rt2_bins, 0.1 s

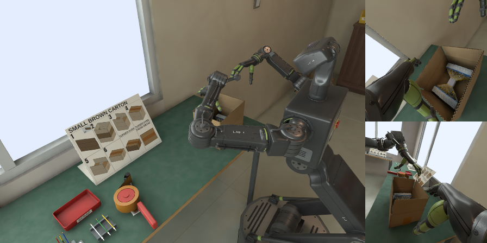R 459 -253 248, -6 56 -83, 58 70 43, 96, tips 15 -12 123, 21 106 124, 4 106 126, -13 107 122, -28 101 104. L 470 48 241, -1 -7 -100, -84 54 -3, 96, tips 15 36 106, 21 -130 107, 4 -131 108, -12 -130 104, -31 -125 83. Base. Camera -120 1002 942, 52 -62 -58, -79 -61 -6

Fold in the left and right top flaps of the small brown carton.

0 128 131 124 123 134 112 0 128 128 128 128 128 128 128 128 128 128 128 128 128 128 128 127 141 125 124 124 105 0 128 128 128 128 128 128 128 128 128 128 128 128 128 128 128 128 128 128
